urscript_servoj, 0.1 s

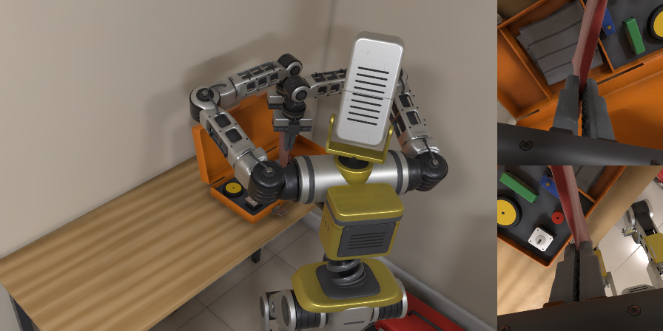R joints 117 -3 -87 97 113 -89 104, 298 96 228, 7 -1 -100, -8 -100 0, 2. L joints 108 29 -86 99 109 -100 -113, 409 88 229, -2 0 -100, 8 100 0, 6. Torso joints 327. Base. Camera -1017 515 1208, 77 -18 -61, -18 -98 6
servoj([2.0420, -0.0442, -1.5203, 1.6923, 1.9701, -1.5605, 1.8215]) # right
rq_move(249) # right
servoj([1.8820, 0.5133, -1.5074, 1.7317, 1.8939, -1.7446, -1.9657]) # left
rq_move(242) # left
set_torso([0.327])
set_base([0.000, 0.000, 0.0000])

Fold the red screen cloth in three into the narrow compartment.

servoj([2.0422, -0.0482, -1.5213, 1.6866, 1.9699, -1.5617, 1.8207]) # right
rq_move(255) # right
servoj([1.8814, 0.5155, -1.5067, 1.7331, 1.8938, -1.7437, -1.9659]) # left
rq_move(247) # left
set_base([0.000, 0.000, -0.0293])
